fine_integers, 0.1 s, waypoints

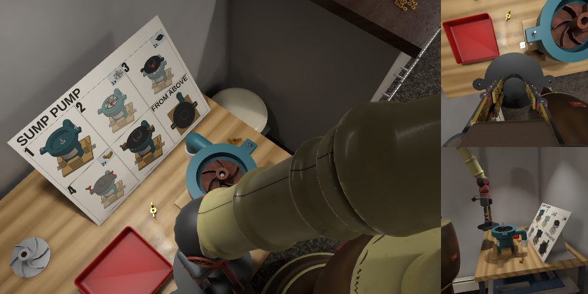R 319 278 175, 0 -1 -100, 9 -100 1, 50. Camera 208 336 942, 36 -25 -90, -59 -81 -1
31885,27841,17504,31289,1380,53,4999

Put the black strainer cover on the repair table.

30891,28593,10394,31420,497,-2,3584
